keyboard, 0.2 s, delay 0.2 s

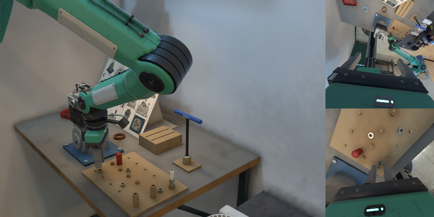R -207 568 963, 0 100 0, -7 0 -100, 22. L -169 51 1316, -28 83 -48, 79 -9 -61, 110. Base. Camera 610, 0 38 93, 100 1 0

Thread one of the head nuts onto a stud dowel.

R> f11 s1
